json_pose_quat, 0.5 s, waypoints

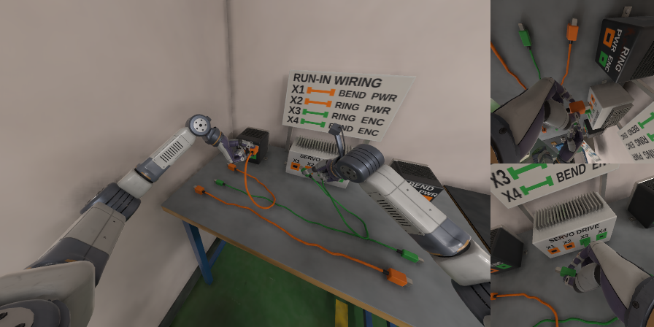R 647 -70 119, 27 67 -69, 77 -58 -27, 5, tips 16 31 125, 16 59 126, 6 45 62, -10 43 56, -22 41 51. L 671 153 160, 43 -90 -8, 4 -7 100, 7, tips 15 -32 124, 15 -64 125, 7 -45 63, -10 -43 56, -22 -42 51. Base. Head 16 36. Camera 134 24 497, 78 22 -59, 28 -96 0
{"right": {"position": [0.647, -0.070, 0.119], "rotation": [0.278, -0.844, -0.365, -0.278], "gripper": 0.005, "thumb": [0.016, 0.031, 0.125], "index": [0.016, 0.059, 0.126], "middle": [0.006, 0.045, 0.062], "ring": [-0.010, 0.043, 0.056], "little": [-0.022, 0.041, 0.051]}, "left": {"position": [0.671, 0.153, 0.160], "rotation": [0.660, 0.717, 0.165, 0.151], "gripper": 0.007, "thumb": [0.015, -0.032, 0.124], "index": [0.015, -0.064, 0.125], "middle": [0.007, -0.045, 0.063], "ring": [-0.010, -0.043, 0.056], "little": [-0.022, -0.042, 0.051]}, "base": [0.000, 0.000, 0.000], "head": [0.281, 0.629]}

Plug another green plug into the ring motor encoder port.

{"right": {"position": [0.629, -0.094, 0.142], "rotation": [0.413, -0.850, -0.179, -0.274], "gripper": 0.000, "thumb": [0.017, 0.051, 0.118], "index": [0.019, 0.040, 0.118], "ring": [-0.010, 0.043, 0.055], "little": [-0.021, 0.040, 0.051]}, "left": {"position": [0.670, 0.153, 0.161], "gripper": 0.000, "thumb": [0.020, -0.068, 0.106], "index": [0.022, -0.029, 0.107]}}
